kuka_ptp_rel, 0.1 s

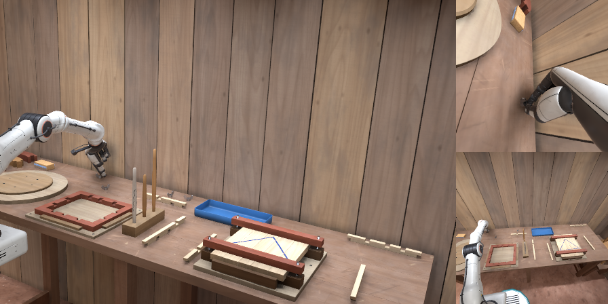R joints -10 67 43 14 37 -79, 934 193 25, 32 -22 -92, 56 83 0, 0, tips 21 56 176, 23 76 178, 9 62 98, -14 57 88, -30 57 79. Torso joints 530. Base. Camera -863 -1255 790, 88 38 -27, 41 -91 6

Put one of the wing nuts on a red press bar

PTP_REL {A1 0.01, A2 -0.83, A3 0.00, A4 -0.75, A5 0.90, A6 0.35}
SET_middle({middle_x 0.0, middle_y 0.0, middle_z -1.6})
SET_ring({ring_x 0.1, ring_y 1.0, ring_z -1.5})
SET_little({little_x -0.9, little_y 0.8, little_z -1.4})
